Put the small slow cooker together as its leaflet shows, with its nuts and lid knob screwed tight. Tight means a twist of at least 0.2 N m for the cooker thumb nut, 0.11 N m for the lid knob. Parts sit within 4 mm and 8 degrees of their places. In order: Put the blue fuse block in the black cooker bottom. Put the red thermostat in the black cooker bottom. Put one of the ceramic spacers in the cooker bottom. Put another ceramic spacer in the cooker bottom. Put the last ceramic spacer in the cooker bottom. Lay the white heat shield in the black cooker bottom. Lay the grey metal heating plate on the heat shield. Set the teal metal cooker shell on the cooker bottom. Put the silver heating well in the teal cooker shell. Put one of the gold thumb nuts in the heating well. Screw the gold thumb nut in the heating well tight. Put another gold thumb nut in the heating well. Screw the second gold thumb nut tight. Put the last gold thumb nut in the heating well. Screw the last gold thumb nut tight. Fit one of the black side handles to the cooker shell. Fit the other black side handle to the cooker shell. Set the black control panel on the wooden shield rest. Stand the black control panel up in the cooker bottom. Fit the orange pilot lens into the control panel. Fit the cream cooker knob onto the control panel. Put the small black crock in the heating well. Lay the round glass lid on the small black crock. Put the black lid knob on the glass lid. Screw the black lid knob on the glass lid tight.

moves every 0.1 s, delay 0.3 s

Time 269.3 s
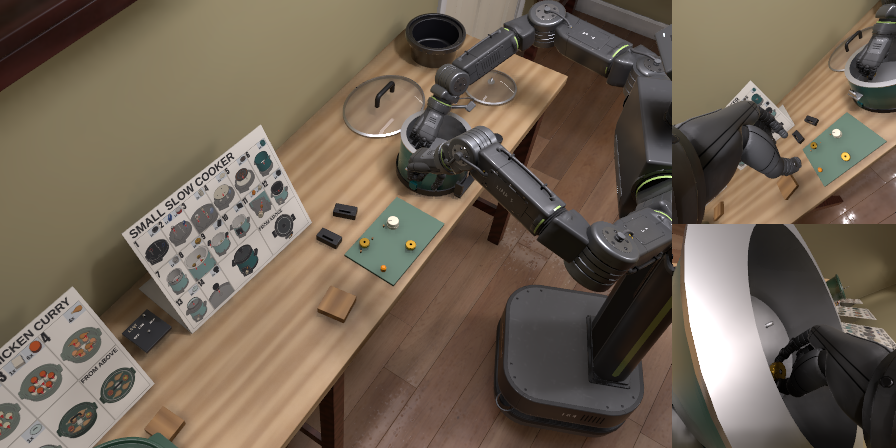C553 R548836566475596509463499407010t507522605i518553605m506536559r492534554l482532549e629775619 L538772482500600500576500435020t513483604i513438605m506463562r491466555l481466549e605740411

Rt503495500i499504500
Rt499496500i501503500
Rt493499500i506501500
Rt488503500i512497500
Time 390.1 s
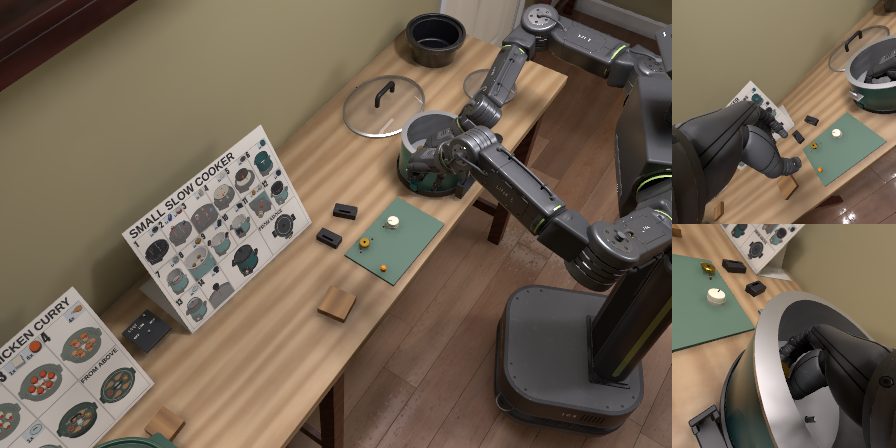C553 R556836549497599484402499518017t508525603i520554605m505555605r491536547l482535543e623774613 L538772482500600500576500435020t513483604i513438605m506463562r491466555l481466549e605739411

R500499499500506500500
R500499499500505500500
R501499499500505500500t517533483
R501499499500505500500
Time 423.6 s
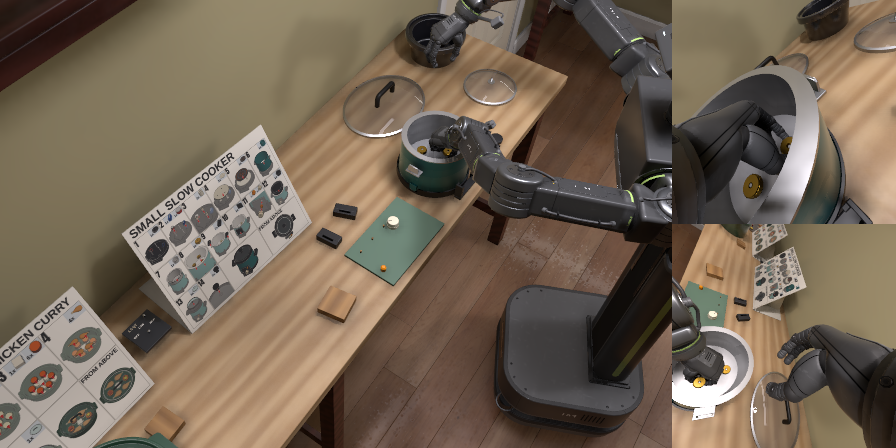C553 R557772580501600499405500468035t513515604i520563605m505563605r492534555l482533550e641750623 L565835563516598511562499421011t512478605i515445606m506462558r492466553l482466547e583765469

Lt499483497i501517495
Lt501483497i498517495
Lt496498500i503505499
Lt495501500i503501499
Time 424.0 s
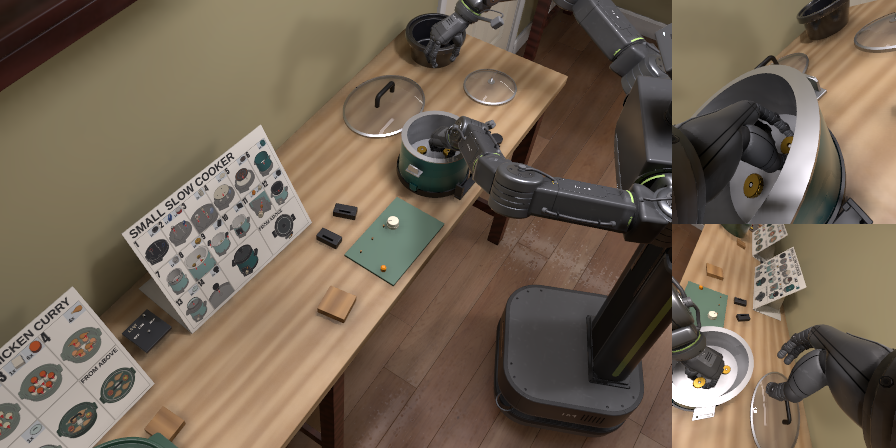C553 R557772580501600499405500468035t513515604i520563605m505563605r492534555l482533550e641750623 L565835562516598510562498421007t504474605i523446606m506462558r492466553l482466547e583765469

Lt495503500i503499499
Lt499504500i501497500
Lt505507500i495494500
Lt512508500i488493500
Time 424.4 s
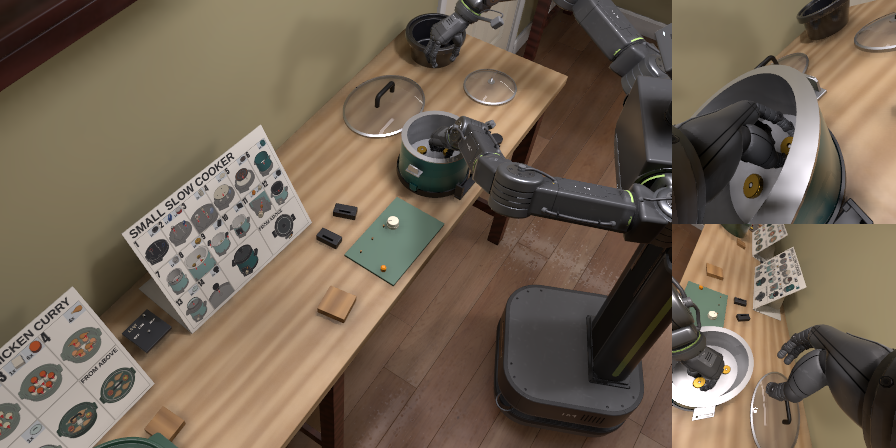C553 R557772580501600499405500468035t513515604i520563605m505563605r492534555l482533550e641750623 L565835563516598510562498421006t498474604i528448605m506462558r492466553l482466547e583765469

Lt515507500i485495500
Lt512502500i490499500
Lt506494499i496507499
Lt502486497i500514497
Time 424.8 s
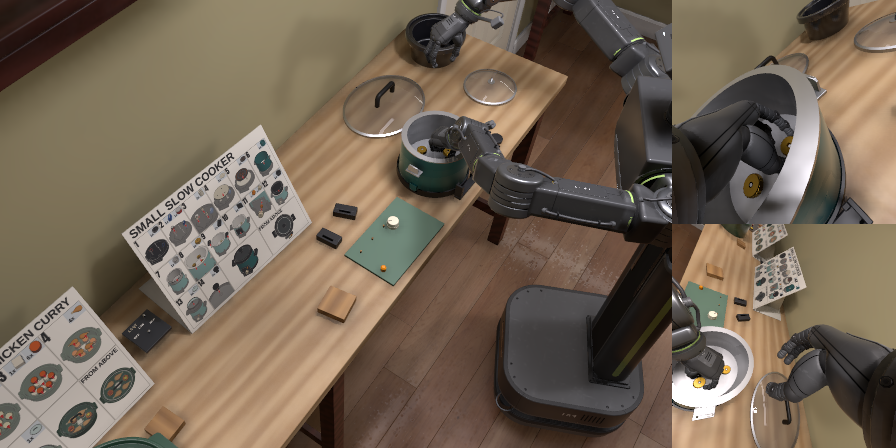C553 R557772580501600499405500468035t513515604i520563605m505563605r492534555l482533550e641750623 L565835562516598511562499421017t508482605i517441605m506462558r492466553l482466547e583765469

Lt501484496i502516496
Lt497486497
hold
Lt497486497i503515496
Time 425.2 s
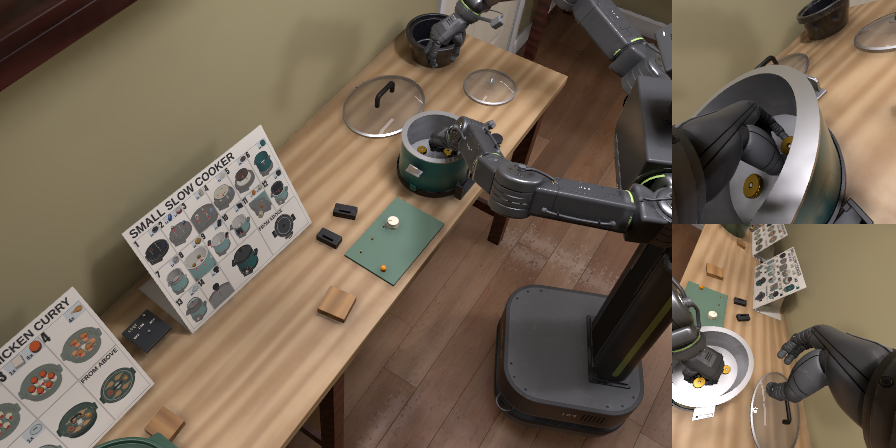C553 R557772580501600499405500468035t513515604i520563605m505563605r492534555l482533550e641750623 L565835563516598511562499421012t514478604i513445605m506462558r492466553l482466547e583765469

Lt497485496i504515495
Lt497484496i505516495
Lt497484497
Lt499483497i502517495
Lt500483497i499517495
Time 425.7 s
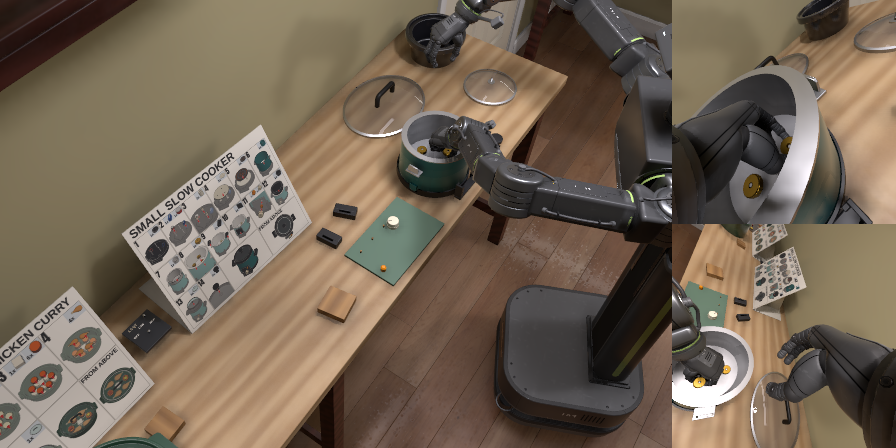C553 R557772580501600499405500468035t513515604i520563605m505563605r492534555l482533550e641750623 L565835563516598511562499421011t510477604i516445605m506462558r492466553l482466547e583765469

hold
Lt496500500i503503499
Lt495503500i504500499
Lt496504500i503499499
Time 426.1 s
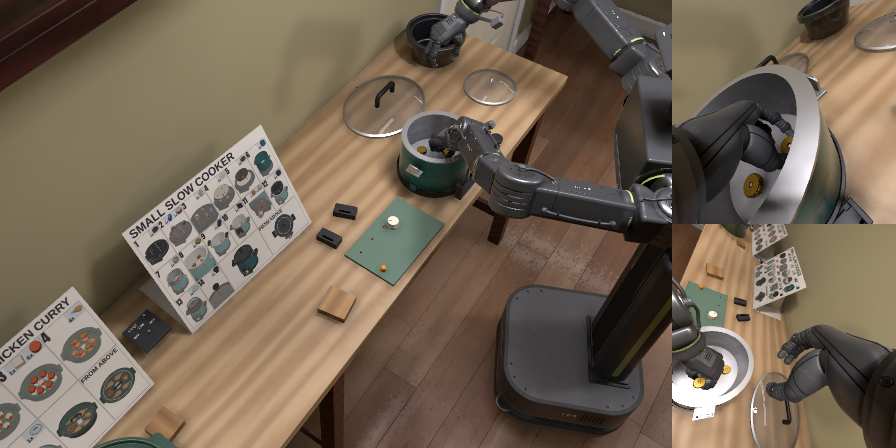C553 R557772580501600499405500468035t513515604i520563605m505563605r492534555l482533550e641750623 L565835562516598510562498421005t503473604i525448606m506462558r492466553l482466547e583765469

Lt501506500i498495500
Lt509508500i491493500
Lt515507500i486493500
Lt514503500i487497500
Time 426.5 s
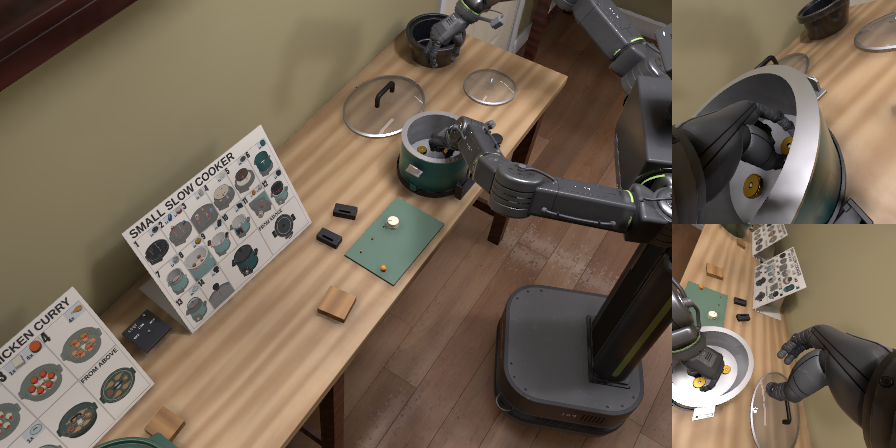C553 R557772580501600499405500468035t513515604i520563605m505563605r492534555l482533550e641750623 L565835563516598510562499421008t498475604i528448605m506462558r492466553l482466547e583765469

Lt509497500i493503500
Lt503489498i498511498
Lt501484497i502516497
Lt497486497i502515496
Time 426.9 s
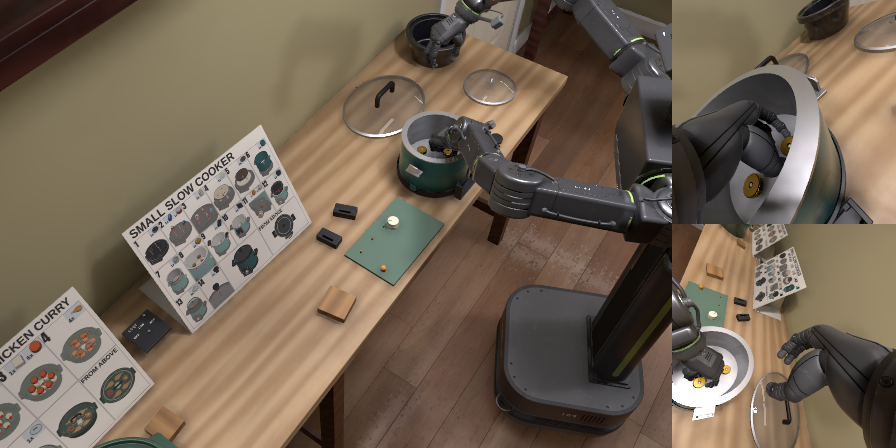C553 R557772580501600499405500468035t513515604i520563605m505563605r492534555l482533550e641750623 L565835563516598511562499421018t513482604i514441605m506462558r492466553l482466547e583765469

Li503515496
Lt497486497
Lt497486496i504515495
Lt497485496
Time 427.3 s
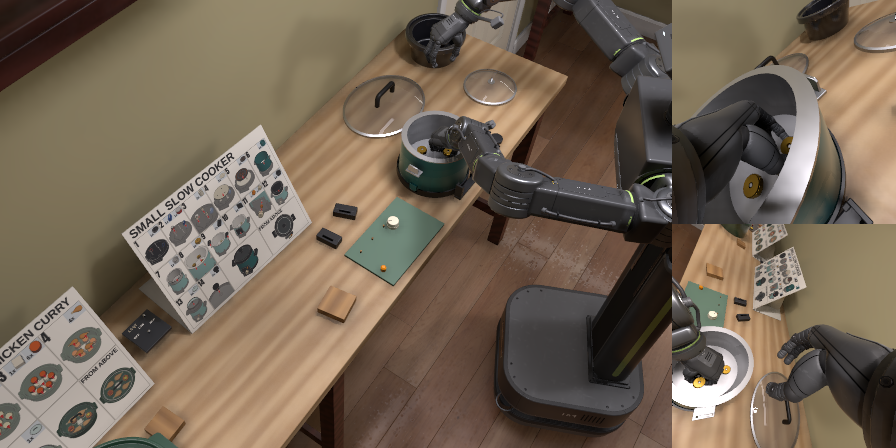C553 R557772580501600499405500468035t513515604i520563605m505563605r492534555l482533550e641750623 L565835563516598511562499421012t513478604i513444605m506462558r492466553l482466547e583765469

Lt497484497i503516495
Lt498483497i502517495
Lt499483497i501517495
Lt501483497i499517495
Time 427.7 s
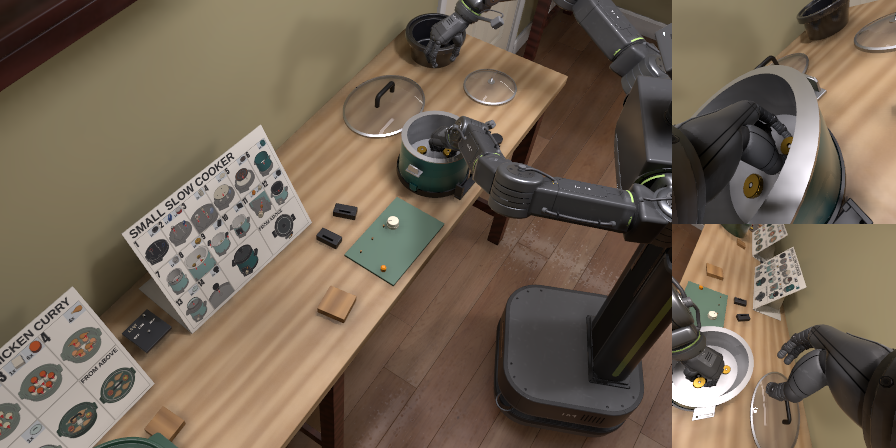C553 R557772580501600499405500468035t513515604i520563605m505563605r492534555l482533550e641750623 L565835563516598510562498421010t509477604i518445605m506462558r492466553l482466547e583765469

Lt496498500i503504499
Lt495501500i504501499
Lt495503500i503499499
Lt499505500i500497500
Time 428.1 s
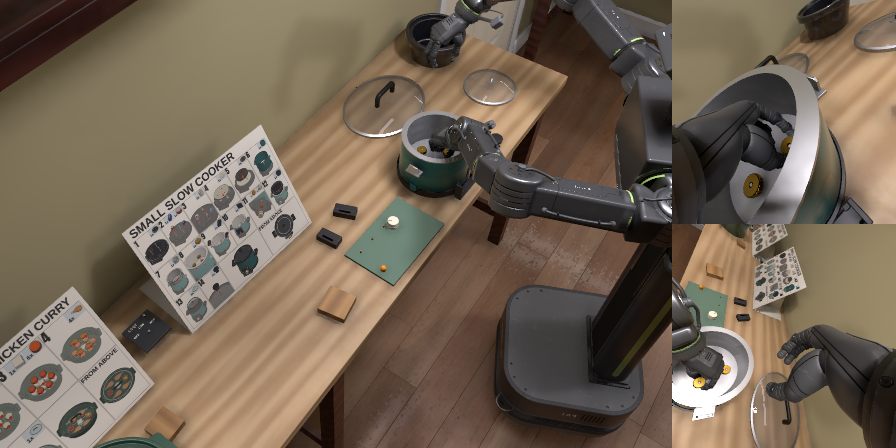C553 R557772580501600499405500468035t513515604i520563605m505563605r492534555l482533550e641750623 L565835562516598510562498421004t501472604i526448606m506462558r492466553l482466547e583765469

Lt507507500i494494500
Lt513508500i487493500
Lt515506500i485495500
Lt510501500i490500500
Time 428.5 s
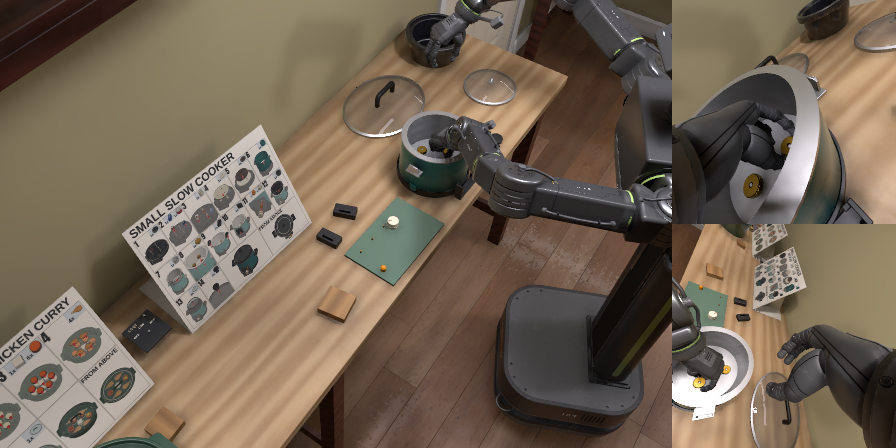C553 R557772580501600499405500468035t513515604i520563605m505563605r492534555l482533550e641750623 L565835562516598510562499421011t500477605i526445605m506462558r492466553l482466547e583765469

Lt505492499i497508499
Lt502485497i502515497
Lt501484496i502516496
Lt497487497i502515496
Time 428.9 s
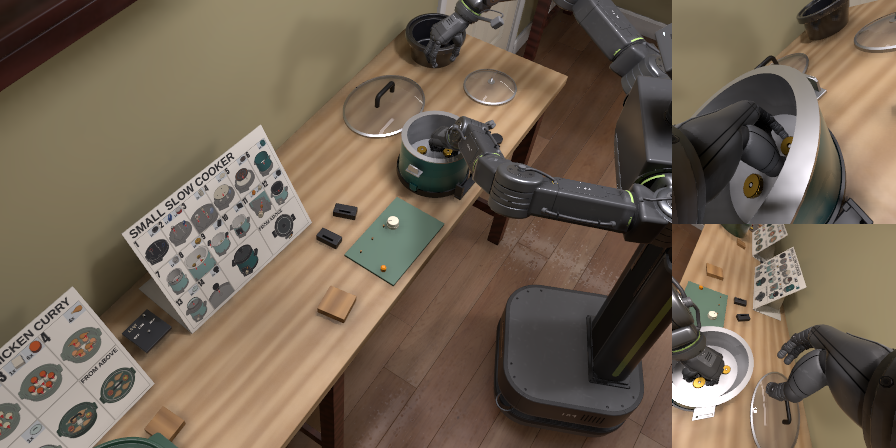C553 R557772580501600499405500468035t513515604i520563605m505563605r492534555l482533550e641750623 L565835563516598511562499421015t514480605i512443605m506462558r492466553l482466547e583765469

Lt497487497i503515496
Lt497486497
Lt497485496i504515495
Lt497484497i503516495
Lt498483497i503516495
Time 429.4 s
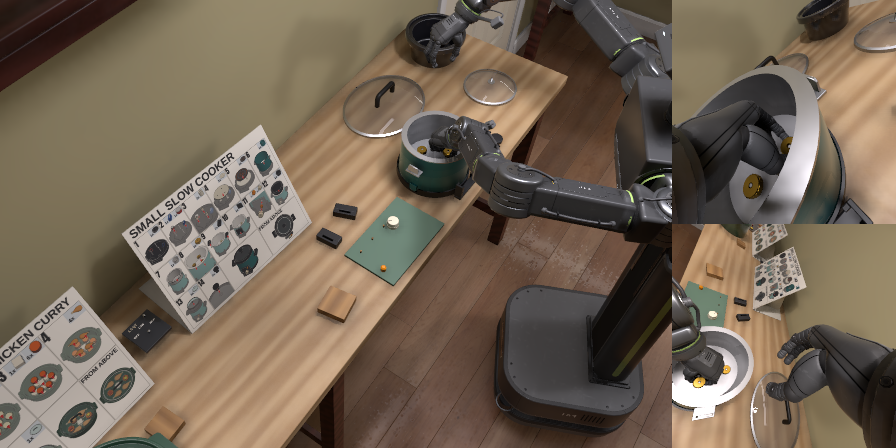C553 R557772580501600499405500468035t513515604i520563605m505563605r492534555l482533550e641750623 L565835563516598511562499421012t512478604i514445605m506462558r492466553l482466547e583765469

Lt499483497i501517495
Lt501483497i499517495
Li497517495
Lt496500500i504503499
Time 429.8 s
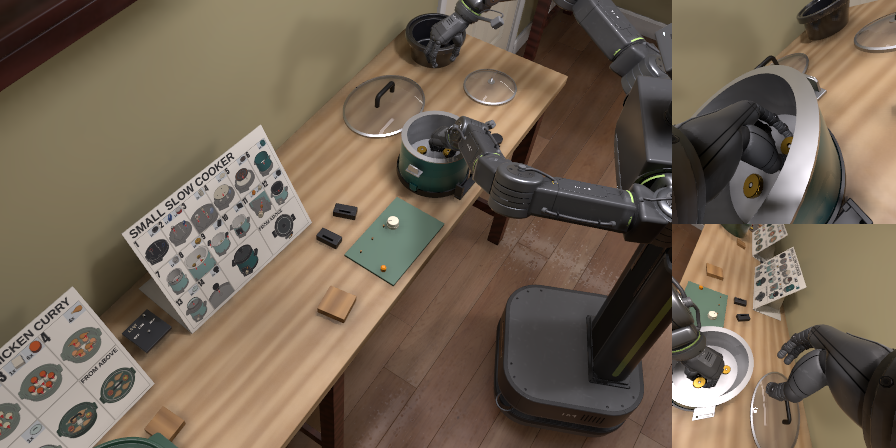C553 R557772580501600499405500468035t513515604i520563605m505563605r492534555l482533550e641750623 L565835562516598510562498421007t505474605i522446606m506462558r492466553l482466547e583765469

Lt495503500i504500499
Lt497505500i502498499
Lt503507500i496494500
Lt511508500i490493500
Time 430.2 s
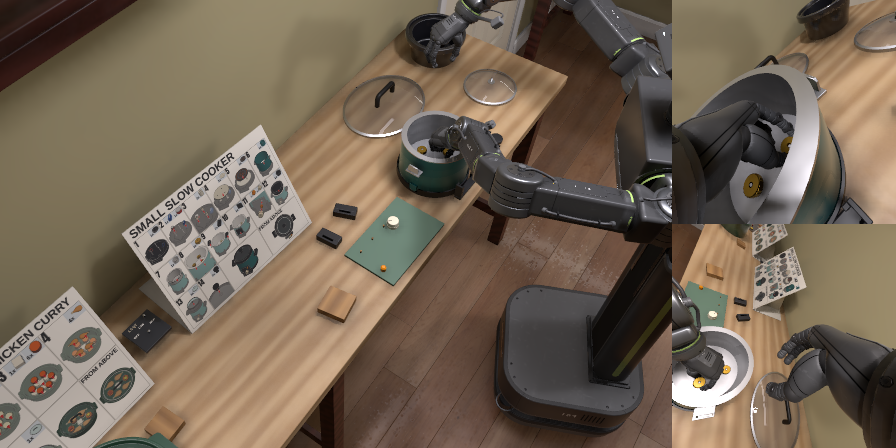C553 R557772580501600499405500468035t513515604i520563605m505563605r492534555l482533550e641750623 L565835563516598510562498421004t500472604i527449606m506462558r492466553l482466547e583765469

Lt515507500i485494500
Lt512503500i488498500
Lt507496499i494505499
Lt503488498i500512498
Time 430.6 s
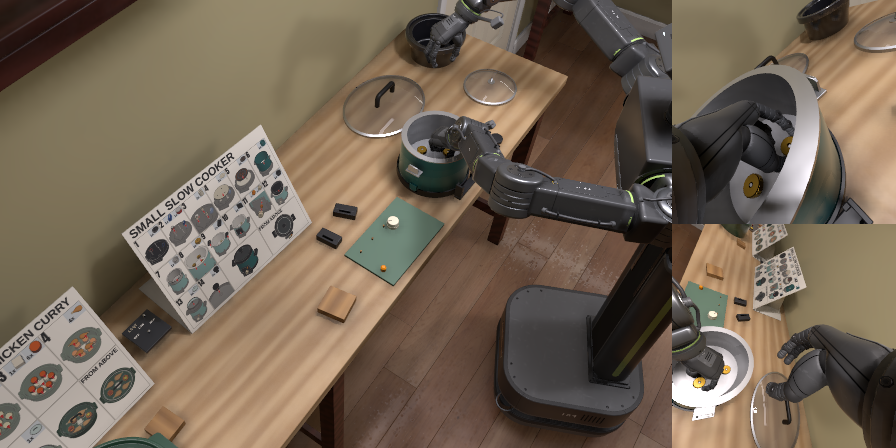C553 R557772580501600499405500468035t513515604i520563605m505563605r492534555l482533550e641750623 L565835562516598511562499421016t508481605i519442605m506462558r492466553l482466547e583765469

Lt501484497i502516497
Lt497486497i502515496
Li502515496
Lt497486497i503515495
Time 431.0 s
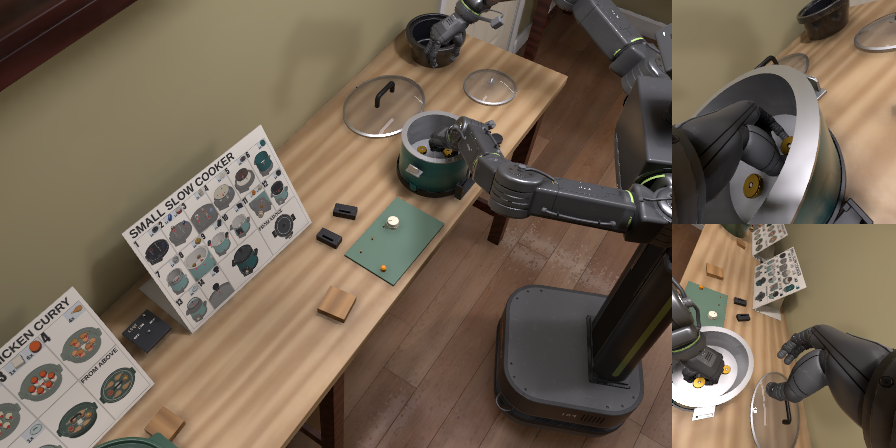C553 R557772580501600499405500468035t513515604i520563605m505563605r492534555l482533550e641750623 L565835563516598511562499421013t514479604i513444605m506462558r492466553l482466547e583765469

Lt497485497i504515495
Lt497484497i504516495
Lt498483497i504516495
Lt498483497i502517495
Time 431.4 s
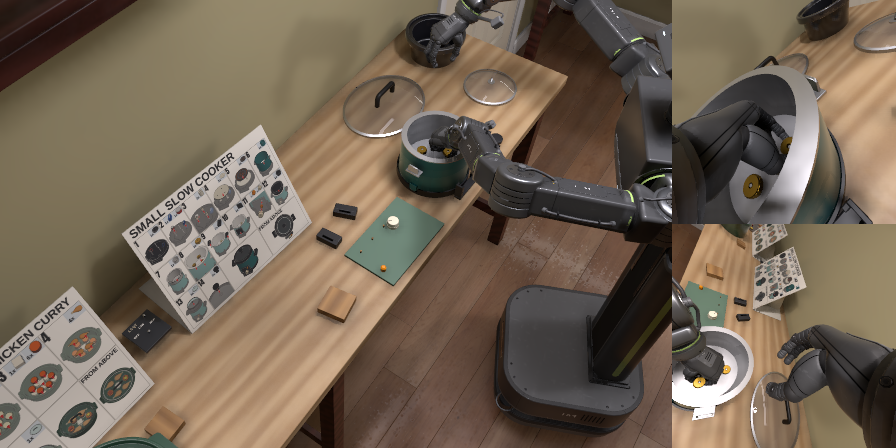C553 R557772580501600499405500468035t513515604i520563605m505563605r492534555l482533550e641750623 L565835563516598511562499421012t511478605i514444605m506462558r492466553l482466547e583765469

Lt500483497i500517495
Lt502484497i498517495
Lt496499500i503504499
Lt495502500i504501499
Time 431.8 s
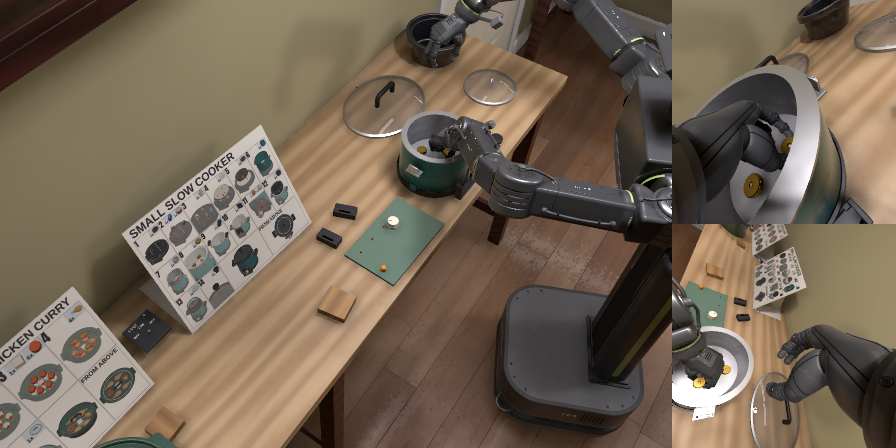C553 R557772580501600499405500468035t513515604i520563605m505563605r492534555l482533550e641750623 L565835562516598510562498421007t504474605i523446606m506462558r492466553l482466547e583765469

Lt496504500i503499499
Lt501506500i499496500
Lt508508500i492493500
Lt514508500i486493500
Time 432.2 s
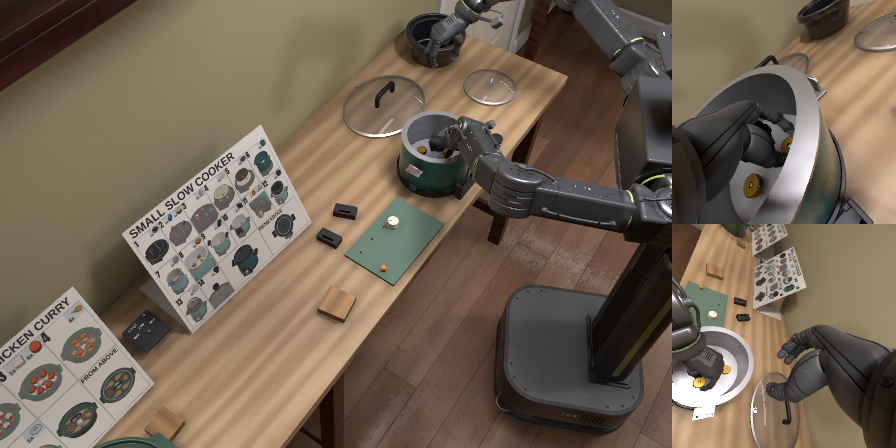C553 R557772580501600499405500468035t513515604i520563605m505563605r492534555l482533550e641750623 L565835563516598510562498421005t499474605i528449605m506462558r492466553l482466547e583765469

Lt514505500i486495500
Lt510499499i492502499
Lt504490498i498510498
Lt501484497i501516497
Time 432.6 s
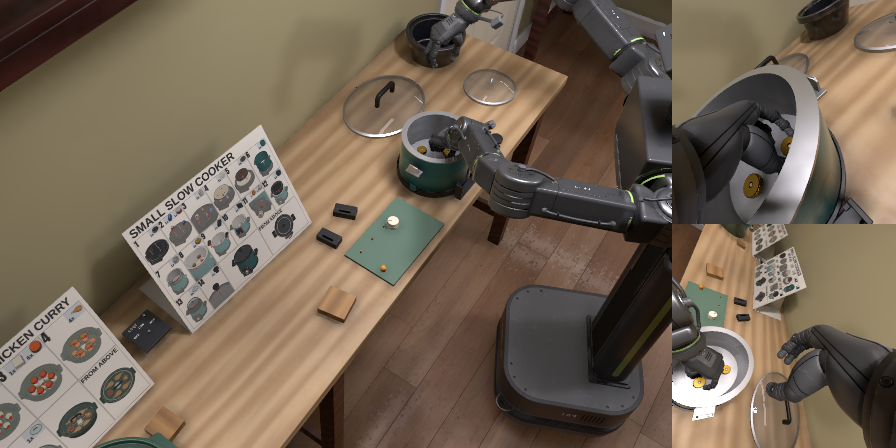C553 R557772580501600499405500468035t513515604i520563605m505563605r492534555l482533550e641750623 L565835562516598511562499421017t508482605i518441605m506462558r492466553l482466547e583765469

Lt497486497i502516497
hold
Lt497486497i503515496
Li504515495
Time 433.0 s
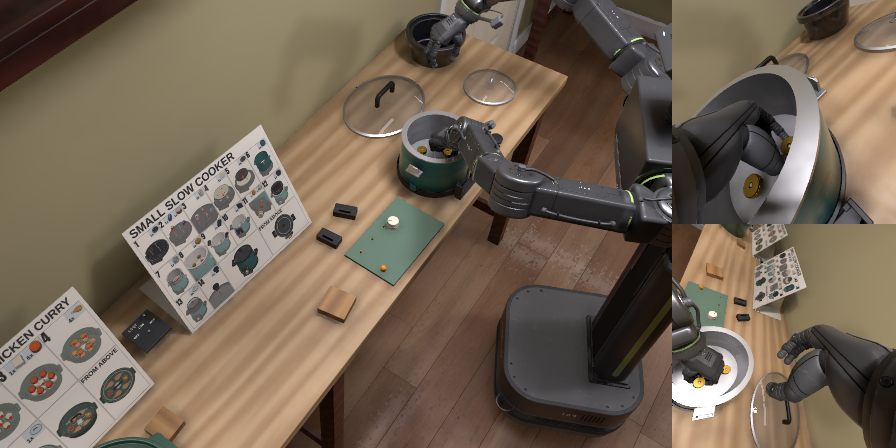C553 R557772580501600499405500468035t513515604i520563605m505563605r492534555l482533550e641750623 L565835563516598511562499421012t514478604i513444605m506462558r492466553l482466547e583765469

Lt497485497i505515495
Lt497484497i504516495
Lt498483497
Lt500483497i500517495
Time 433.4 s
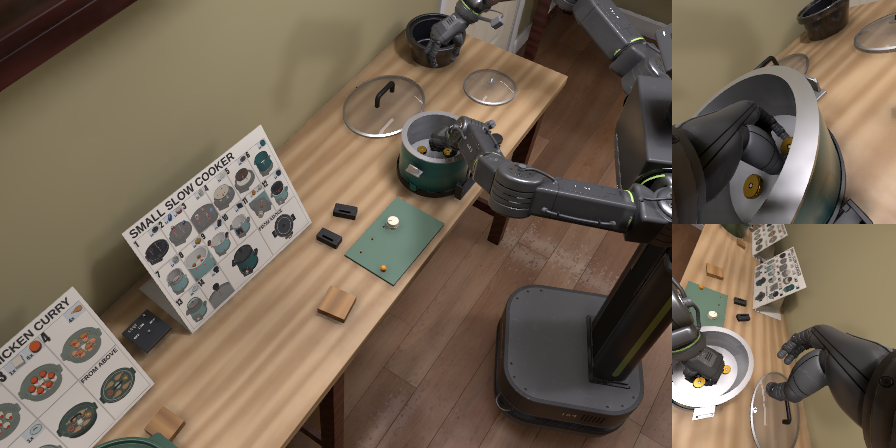C553 R557772580501600499405500468035t513515604i520563605m505563605r492534555l482533550e641750623 L565835563516598511562499421012t511478605i515445606m506462558r492466553l482466547e583765469

Lt501483497
Lt495498500i503505499
Lt495501500i503502499
Lt495503500i503500499
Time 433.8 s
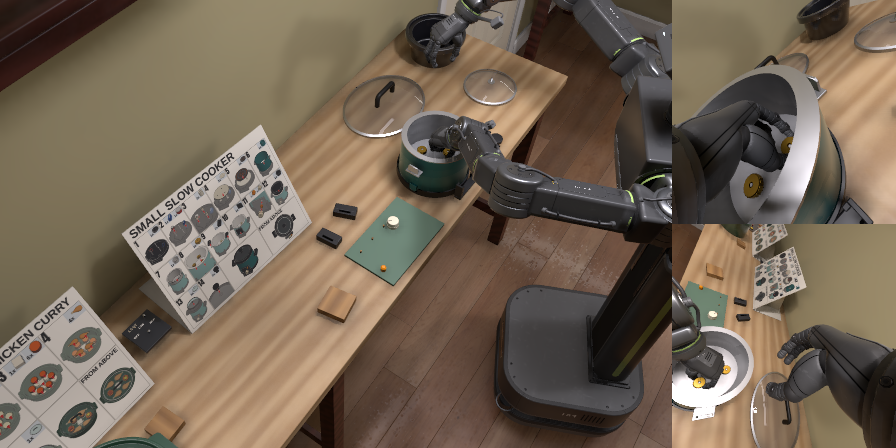C553 R557772580501600499405500468035t513515604i520563605m505563605r492534555l482533550e641750623 L565835562516598510562498421007t504474605i524447606m506462558r492466553l482466547e583765469

Lt498504500i501498500
Lt505507500i495494500
Lt513508500i489493500
Lt516506500i486494500
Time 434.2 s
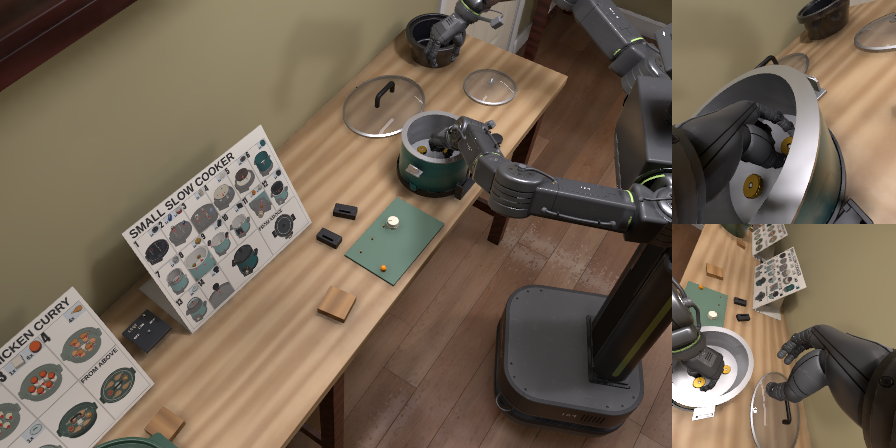C553 R557772580501600499405500468035t513515604i520563605m505563605r492534555l482533550e641750623 L565835563516598510562498421007t498475605i528448605m506462558r492466553l482466547e583765469

Lt512502500i490499500
Lt506494499i495506499
Lt502487497i500514497
Lt501484496i502516496
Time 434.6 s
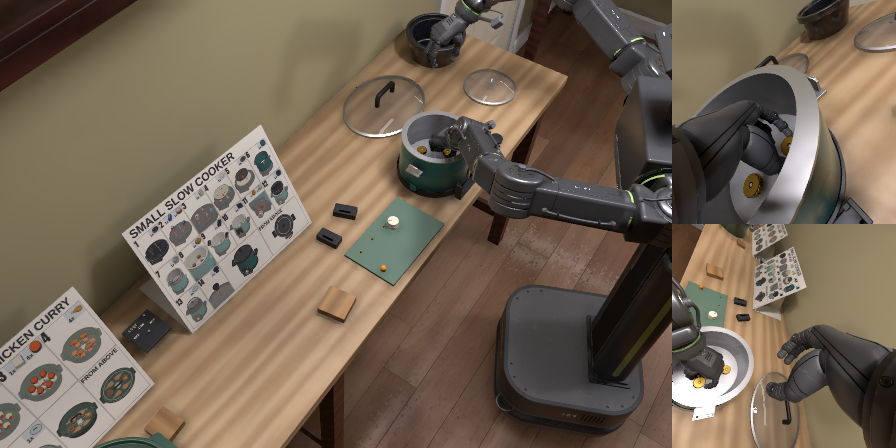C553 R557772580501600499405500468035t513515604i520563605m505563605r492534555l482533550e641750623 L565835563516598511562499421018t511482605i516441605m506462558r492466553l482466547e583765469

Lt497486497
hold
Lt497486497i503515496
Lt497485496i504515495
Lt497484496i504516495
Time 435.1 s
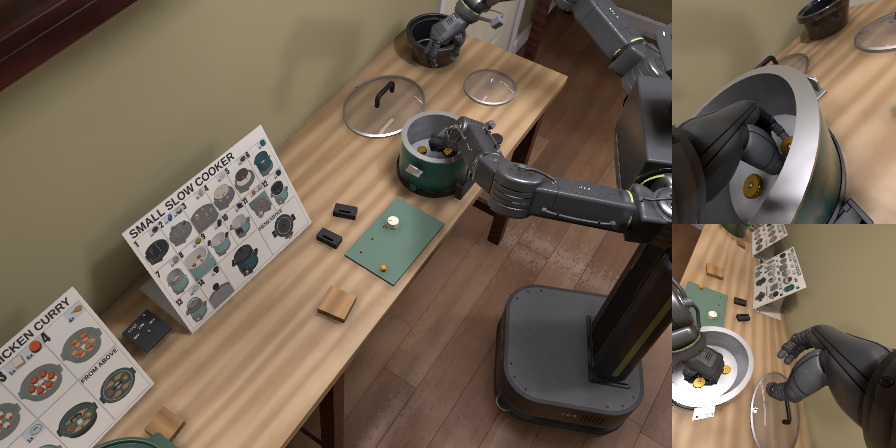C553 R557772580501600499405500468035t513515604i520563605m505563605r492534555l482533550e641750623 L565835563516598511562499421012t513478604i513445605m506462558r492466553l482466547e583765469

Lt497483497i503516495
Li501517495
Lt500483497i499517495
Li497517495
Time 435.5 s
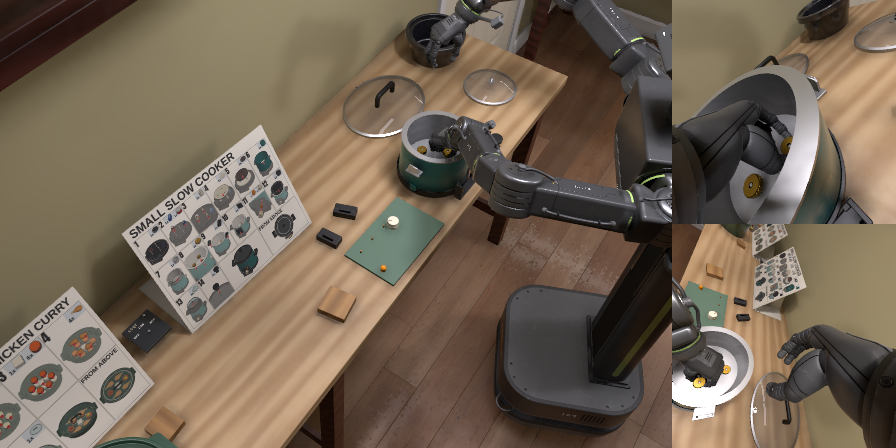C553 R557772580501600499405500468035t513515604i520563605m505563605r492534555l482533550e641750623 L565835563516598510562499421010t508477604i519445606m506462558r492466553l482466547e583765469

Lt496500500i503503499
Lt495503500i503499499
Lt496504500
Lt501506500i497495500
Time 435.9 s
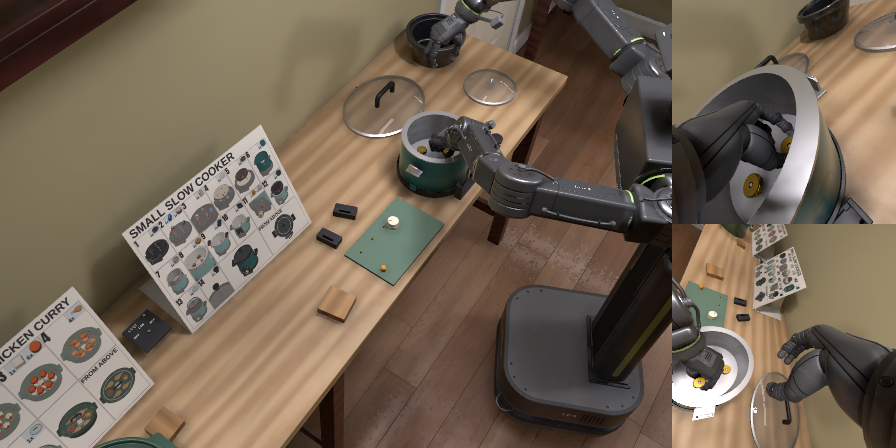C553 R557772580501600499405500468035t513515604i520563605m505563605r492534555l482533550e641750623 L565835562516598510562498421003t501472604i526449606m506462558r492466553l482466547e583765469

Lt509508500i491493500
Lt515507500i486493500
Lt514504500i487497500
Lt509497500i493503500
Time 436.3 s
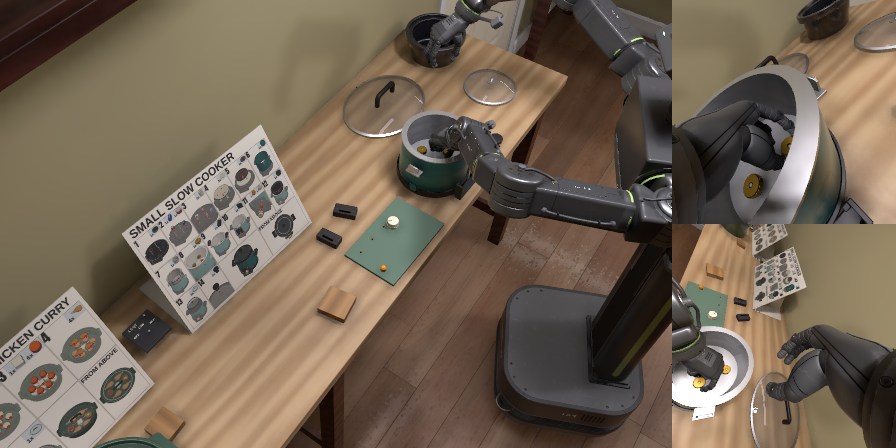C553 R557772580501600499405500468035t513515604i520563605m505563605r492534555l482533550e641750623 L565835563516598510562499421010t499477604i527446605m506462558r492466553l482466547e583765469

Lt504489498i499511498
Lt501484497i502516497
Lt497486497i502516496
Li502515496
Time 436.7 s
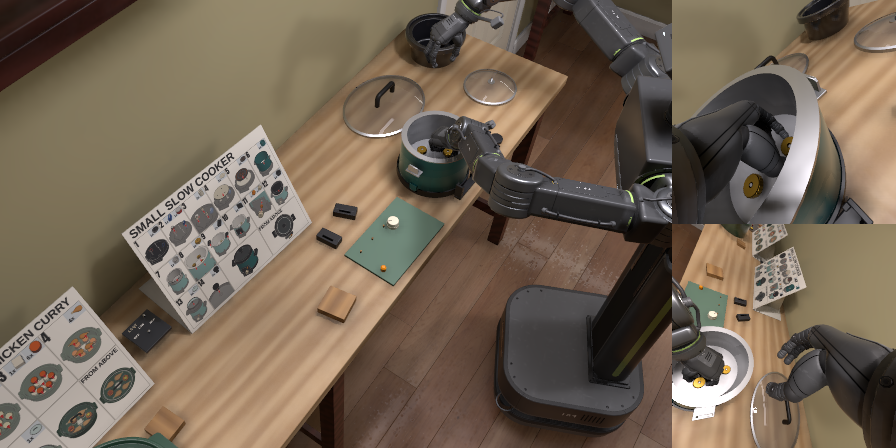C553 R557772580501600499405500468035t513515604i520563605m505563605r492534555l482533550e641750623 L565835563516598511562499421015t514480604i513442605m506462558r492466553l482466547e583765469

Lt497486496i503515495
Li504515495
Lt497484497i504516495
Lt497484497i503516495
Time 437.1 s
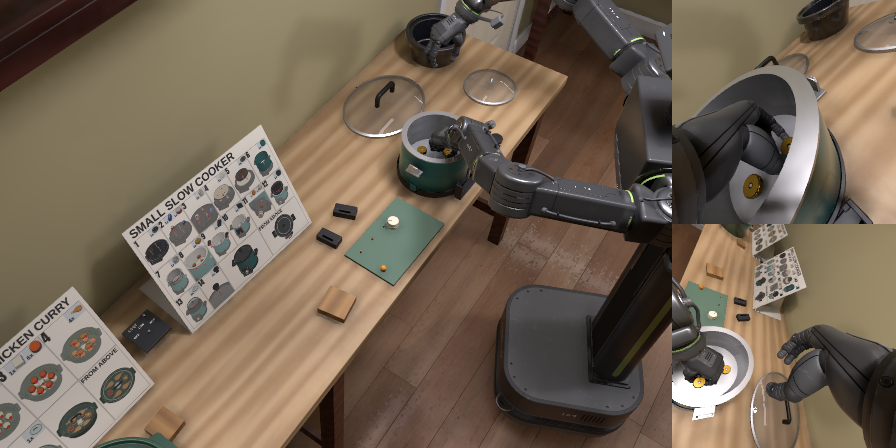C553 R557772580501600499405500468035t513515604i520563605m505563605r492534555l482533550e641750623 L565835563516598511562499421012t512478604i514444605m506462558r492466553l482466547e583765469

Lt498483497i502517495
Lt500483497i500517495
Li498517495
Lt496499500i502504499
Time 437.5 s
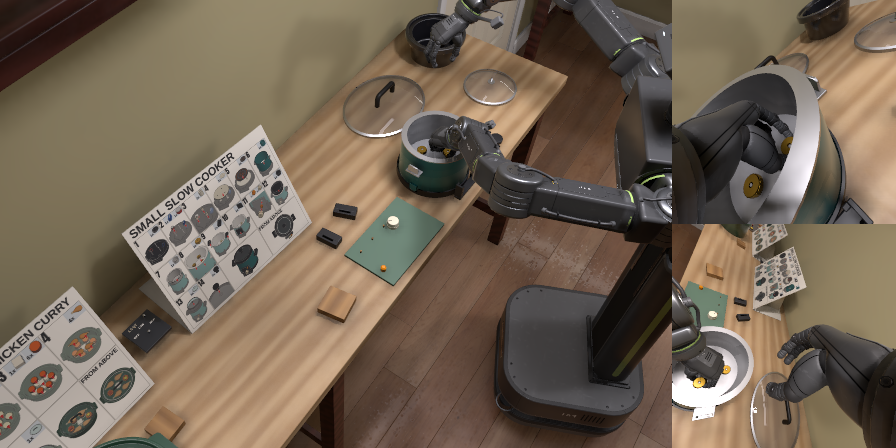C553 R557772580501600499405500468035t513515604i520563605m505563605r492534555l482533550e641750623 L565835562516598510562498421009t506475604i522446606m506462558r492466553l482466547e583765469

Lt495502500i503501499
Lt495503500i502499499
Lt500505500i500497500
Lt507507500i494493500
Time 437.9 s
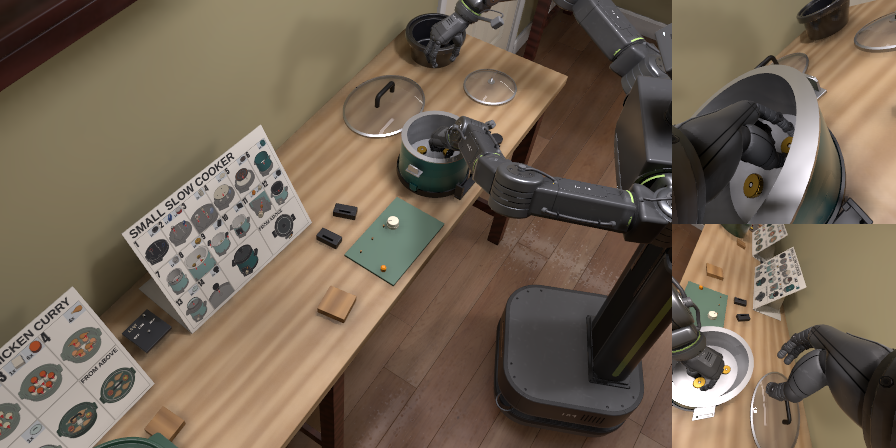C553 R557772580501600499405500468035t513515604i520563605m505563605r492534555l482533550e641750623 L565835563516598510562498421005t500473604i527449605m506462558r492466553l482466547e583765469

Lt514508500i488493500
L501500499t515506500i485495500
Lt510500500i490500500
Lt505492499i497508499
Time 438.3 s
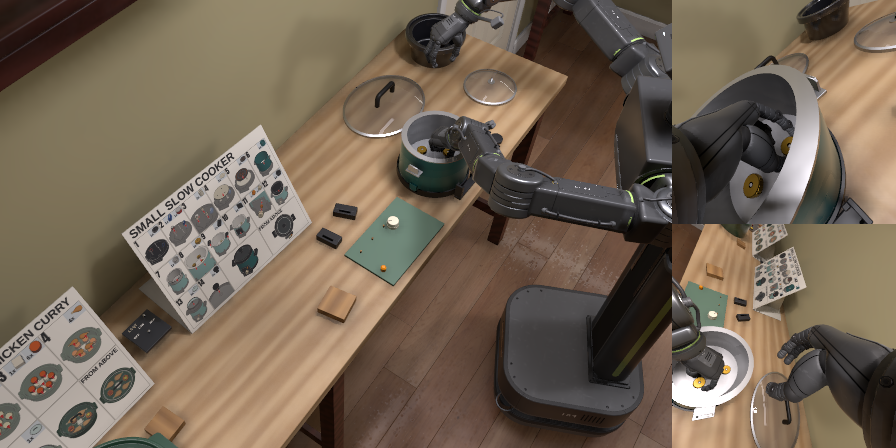C553 R557772580501600499405500468035t513515604i520563605m505563605r492534555l482533550e641750623 L565835562516598511562499421015t505480604i522443605m506462558r492466553l482466547e583765469

Lt501485497i501515497
Lt501484496i502516496
Lt497486497
Li503515496
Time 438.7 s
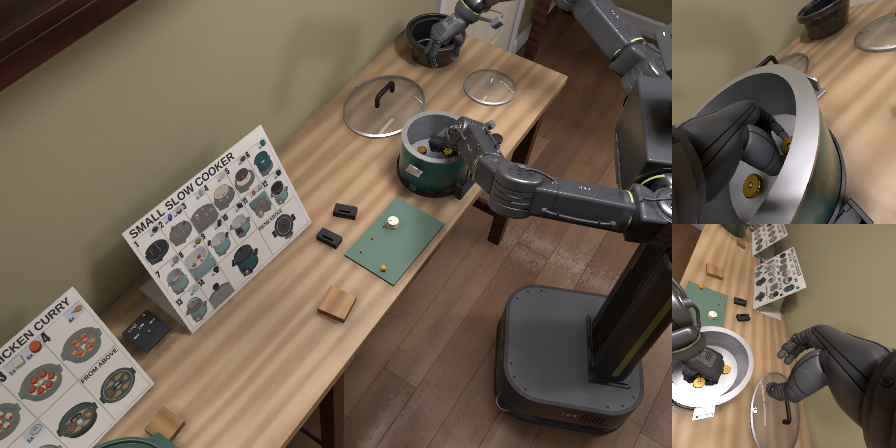C553 R557772580501600499405500468035t513515604i520563605m505563605r492534555l482533550e641750623 L565835563516598511562499421013t514479604i513444605m506462558r492466553l482466547e583765469

Lt497486497
Lt497485496i504515495
Lt497484497i504516495
Lt497483497
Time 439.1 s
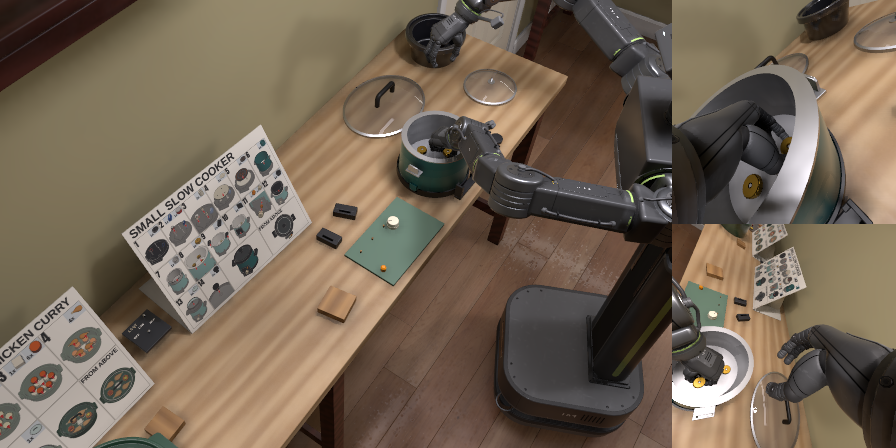C553 R557772580501600499405500468035t513515604i520563605m505563605r492534555l482533550e641750623 L565835563516598511562499421012t512478605i514445606m506462558r492466553l482466547e583765469

Lt499483497i502517495
Lt501483497i499517495
hold
Lt496500500i503502499
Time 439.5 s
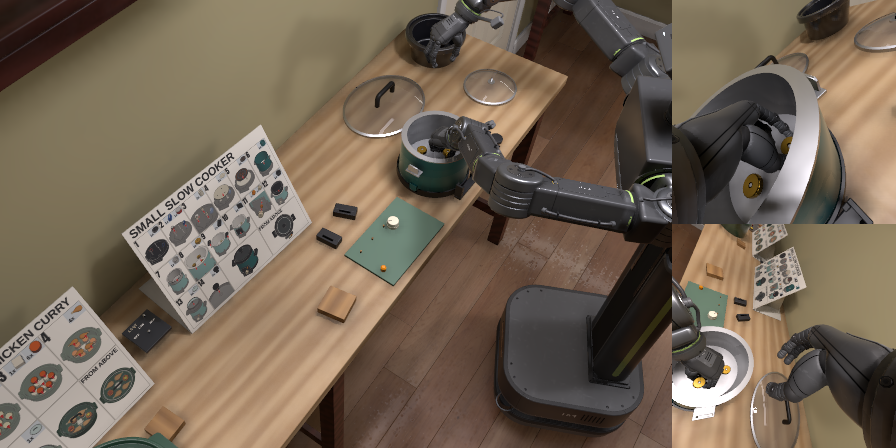C553 R557772580501600499405500468035t513515604i520563605m505563605r492534555l482533550e641750623 L565835563516598510562498421008t505475605i522446606m506462558r492466553l482466547e583765469

Lt495503500i504499499
Lt497504500
Lt503507500i497495500
Lt510508500i489493500
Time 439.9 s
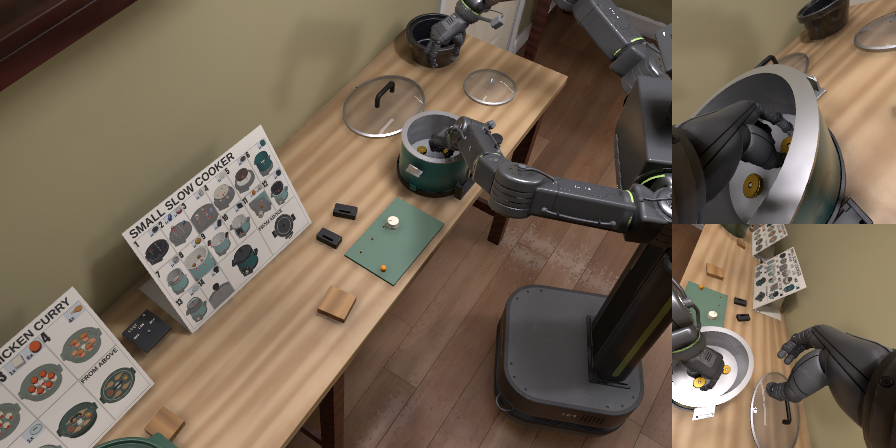C553 R557772580501600499405500468035t513515604i520563605m505563605r492534555l482533550e641750623 L565835563516598510562498421005t499473604i527448605m506462558r492466553l482466547e583765469

Lt515507500i485494500
Lt513503500i488498500
Lt507495499i494505499
Lt503488498i500512498
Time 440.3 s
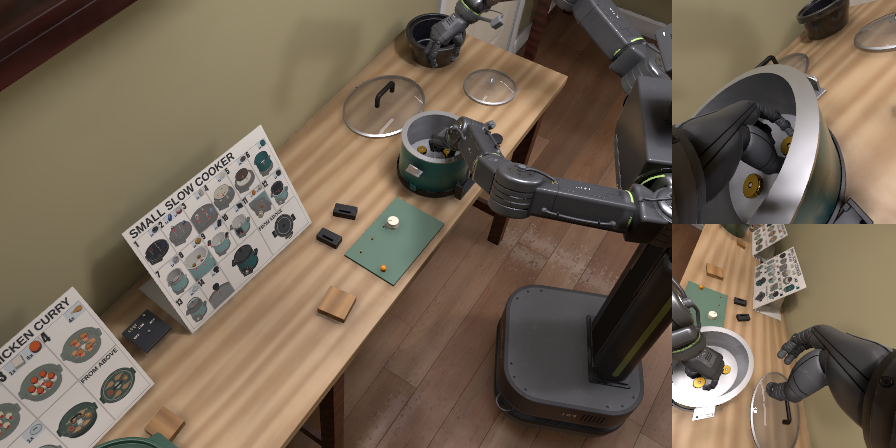C553 R557772580501600499405500468035t513515604i520563605m505563605r492534555l482533550e641750623 L565835563516598511562499421017t507481605i518441605m506462558r492466553l482466547e583765469

Lt501484497i502516497
Lt497486497i502515496
Li502515496
Lt497486496i503515495
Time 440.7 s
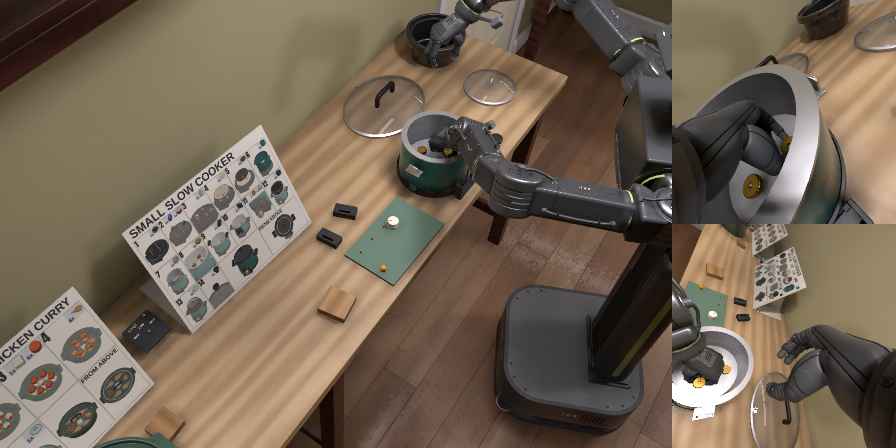C553 R557772580501600499405500468035t513515604i520563605m505563605r492534555l482533550e641750623 L565835563516598511562499421012t514478604i513444605m506462558r492466553l482466547e583765469

Lt497485496i504515495
Lt497484496i505515495
Lt497483497i504516495
Lt498483497
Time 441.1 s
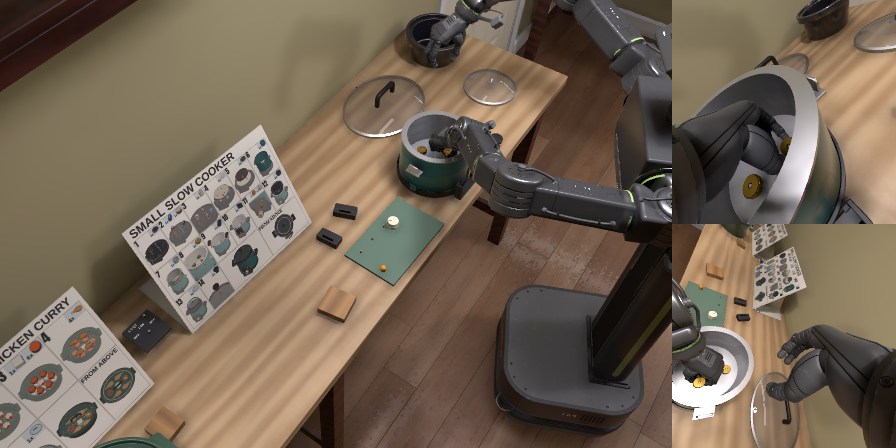C553 R557772580501600499405500468035t513515604i520563605m505563605r492534555l482533550e641750623 L565835563516598511562499421012t511478604i515445605m506462558r492466553l482466547e583765469

Lt500483498i500517495
Lt502484498i498517495
Lt496499500i503504499
Lt495502500i503500500
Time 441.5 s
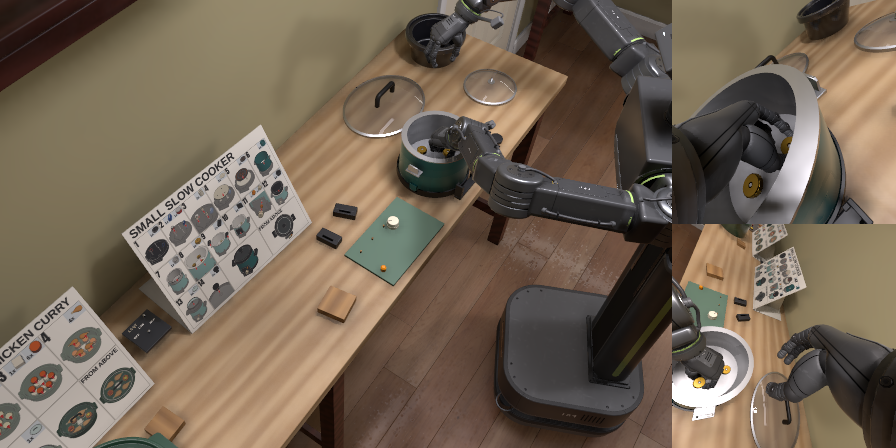C553 R557772580501600499405500468035t513515604i520563605m505563605r492534555l482533550e641750623 L565835563516598510562498421007t504474604i523447606m506462558r492466553l482466547e583765469

Lt496504500i502498500
Lt501506500i499496500
Lt508508500i492493500
Lt514508500i487493500
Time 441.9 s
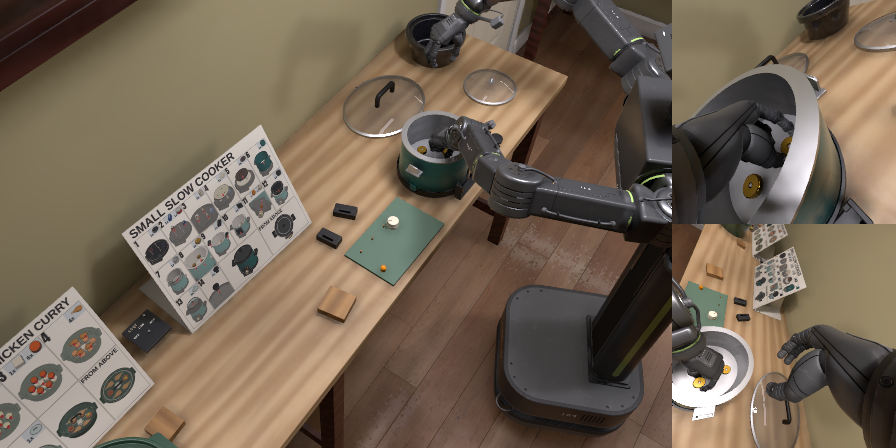C553 R557772580501600499405500468035t513515604i520563605m505563605r492534555l482533550e641750623 L565835563516598510562498421007t497475605i528448605m506462558r492466553l482466547e583765469

Lt514505500i486495500
Lt510499499i492502499
Lt504490498i497510498
Lt501484497i501516497
